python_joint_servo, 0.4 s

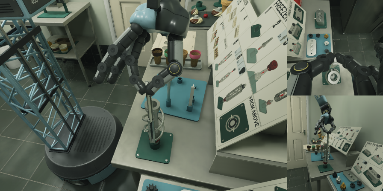R joints 28 41 10 108 113 -55 44, 605 -395 339, -20 -64 -74, -97 23 6, 0, tips 0 -11 174, 30 95 177, 0 6 177, -30 95 176. Torso joints 741. Camera 654 -671 588, -15 69 -71, 99 13 -8
arm.servo_j([0.485, 0.715, 0.177, 1.877, 1.973, -0.954, 0.768])
arm.gripper.move(0.000)
arm.move_thumb(0.000, -0.011, 0.174)
arm.move_index(0.030, 0.095, 0.177)
arm.move_middle(0.000, 0.006, 0.177)
arm.move_ring(-0.030, 0.095, 0.176)
torso.move(0.741)

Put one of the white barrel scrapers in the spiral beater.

arm.servo_j([0.483, 0.725, 0.174, 1.878, 1.963, -0.946, 0.782])
arm.move_thumb(0.000, 0.013, 0.161)
arm.move_middle(0.000, -0.034, 0.150)
